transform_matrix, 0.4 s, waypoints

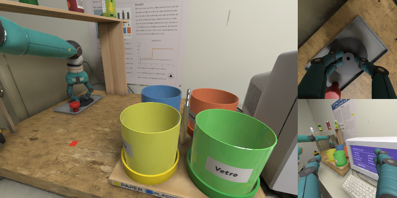R 346 -343 303, 54 84 -7, 83 -55 -14, 126, tips 0 -75 146, 12 74 147, -12 74 147. L 544 645 30, 11 22 -97, 87 -49 -1, 24, tips 0 25 146, 12 -17 147, -12 -15 147. Base. Head 30 23. Camera 188 46 282, 80 46 -39, 50 -86 0
right matrix: 0.153 0.826 0.543 0.346 -0.014 -0.548 0.837 -0.343 0.988 -0.136 -0.073 0.303; gripper: 0.126; thumb: 0.000 -0.075 0.146; index: 0.012 0.074 0.147; middle: -0.012 0.074 0.147
left matrix: 0.477 0.872 0.111 0.544 0.843 -0.489 0.225 0.645 0.250 -0.013 -0.968 0.030; gripper: 0.024; thumb: 0.000 0.025 0.146; index: 0.012 -0.017 0.147; middle: -0.012 -0.015 0.147
base: 0.000 0.000 0.000
head: 0.527 0.401

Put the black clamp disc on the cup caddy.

right matrix: 0.153 0.826 0.543 0.346 -0.013 -0.548 0.837 -0.343 0.988 -0.135 -0.073 0.304
left matrix: 0.542 0.829 0.138 0.552 0.801 -0.559 0.215 0.637 0.255 -0.006 -0.967 0.056; gripper: 0.006; thumb: 0.000 0.013 0.142; index: 0.012 -0.007 0.144; middle: -0.012 -0.008 0.144
head: 0.528 0.400
